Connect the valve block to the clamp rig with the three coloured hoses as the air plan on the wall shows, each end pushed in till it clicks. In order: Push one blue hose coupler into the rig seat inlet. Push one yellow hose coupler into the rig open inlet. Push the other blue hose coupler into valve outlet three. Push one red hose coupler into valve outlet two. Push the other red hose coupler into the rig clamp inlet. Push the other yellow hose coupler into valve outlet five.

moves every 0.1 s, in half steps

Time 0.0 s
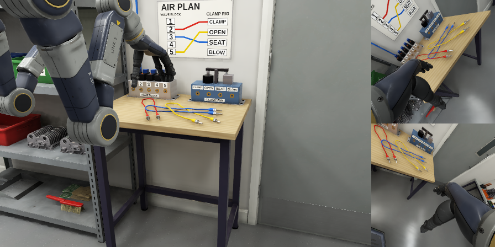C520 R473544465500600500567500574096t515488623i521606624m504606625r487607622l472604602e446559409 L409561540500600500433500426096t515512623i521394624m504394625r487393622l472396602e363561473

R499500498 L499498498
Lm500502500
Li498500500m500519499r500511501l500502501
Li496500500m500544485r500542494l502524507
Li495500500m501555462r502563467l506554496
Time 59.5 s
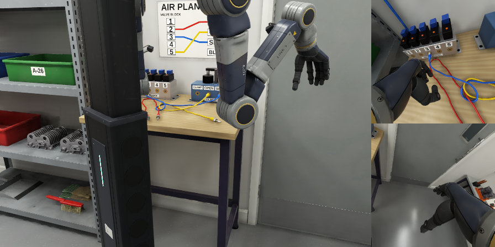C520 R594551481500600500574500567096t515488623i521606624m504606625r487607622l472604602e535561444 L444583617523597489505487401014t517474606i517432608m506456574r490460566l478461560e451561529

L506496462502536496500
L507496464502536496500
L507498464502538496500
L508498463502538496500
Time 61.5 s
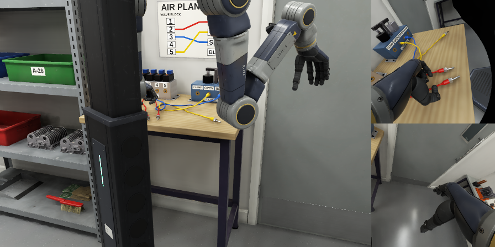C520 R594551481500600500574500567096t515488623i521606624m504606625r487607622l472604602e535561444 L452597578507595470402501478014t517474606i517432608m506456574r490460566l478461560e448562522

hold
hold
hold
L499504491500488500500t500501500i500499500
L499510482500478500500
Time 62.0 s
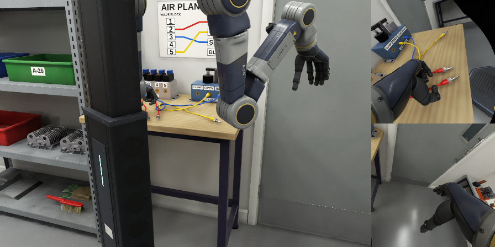C520 R594551481500600500574500567096t515488623i521606624m504606625r487607622l472604602e535561444 L452598577508595470403500476014t517474606i517432608m506456574r490460566l478461560e449562520

L499514478500472500500
L501514478502468499500
L502516480502466499500
L501518481500466500500
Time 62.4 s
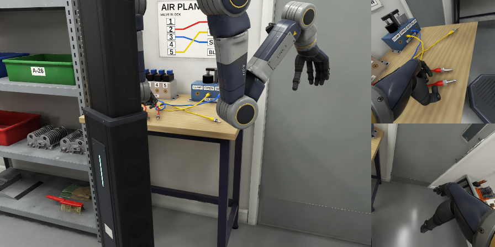C520 R594551481500600500574500567096t515488623i521606624m504606625r487607622l472604602e535561444 L453601573515595473412501453015t517474606i517431608m506456574r490460566l478461560e453562510

L500520484498468501500
L502522487500472500500
L503526489500480500500
L503526489500488500500
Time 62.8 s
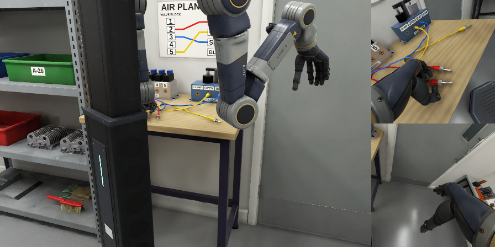C520 R594551481500600500574500567096t515488623i521606624m504606625r487607622l472604602e535561444 L454606570520595476423500436015t517474606i517431608m506456574r490460566l478461560e458562502

L504524491
L503518494
L502510496
hold
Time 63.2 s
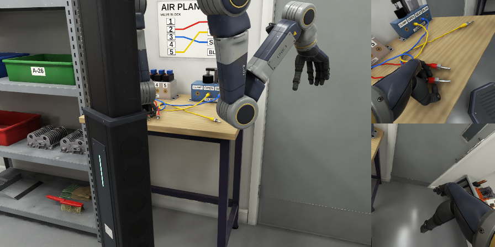C520 R594551481500600500574500567096t515488623i521606624m504606625r487607622l472604602e535561444 L454610569521595477425500434015t517474606i517431608m506456574r490460566l478461560e459561500

hold
Lt500496500i500504500
Lt500495500i500505500
Li501505500
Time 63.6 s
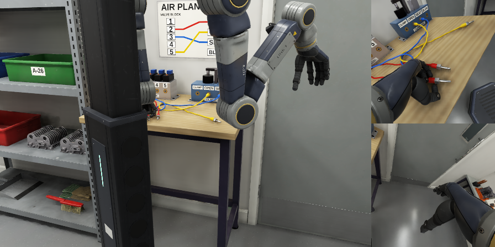C520 R594551481500600500574500567096t515488623i521606624m504606625r487607622l472604602e535561444 L455610569521595477424500434011t517472606i517434608m506457574r490460566l478461560e459561500

Li500499500
Lt500502500i500501499
L499496498t500499499i501505498m500500499r500500499l500499499
L497490499t500495497i501509496m500500497r500500497l501500497
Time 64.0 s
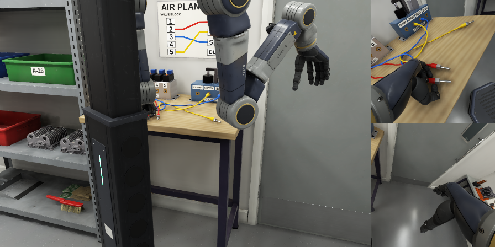C520 R594551481500600500574500567096t515488623i521606624m504606625r487607622l472604602e535561444 L455610569521595476424500435010t517471606i518436607m506456574r490460566l478461559e459561500

L497480499i501507497l501499497
L497476499t500496499i500503500m500500497r500500497
L497484499t501498500i500501501m500500497r500500497l501500498
Li500502500m500500497l500500498
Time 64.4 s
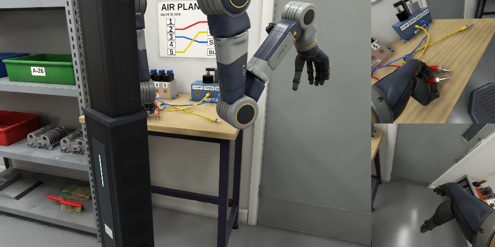C520 R594551481500600500574500567096t515488623i521606624m504606625r487607622l472604602e535561444 L454606569521595477424500435005t517468605i518440607m507456570r490460562l479460556e459561500

L500498500t501497500i501504499m500500497r500500497l500500498
Lm500500497l500500498
L498496501500498500500t500496499i501505499m500500497r500499498l500499498
L495480507501494502500t500492496i501508496m500499498
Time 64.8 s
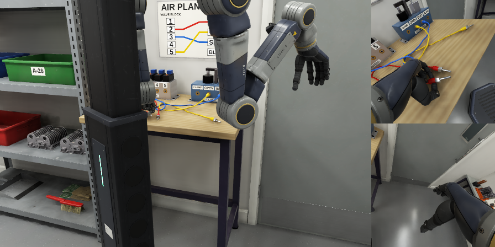C520 R594551481500600500574500567096t515488623i521606624m504606625r487607622l472604602e535561444 L454606569521595476425500434004t518468606i519440607m507456566r490460559l479460553e459561501

L490464515499486503500t501490495i502510495m500499498r499499499l500499499
L487456526498476504500m500499498r499499498l500499499
L483458535498468504500t501489495i502511495l500499498
L480468542498464504500r500499499
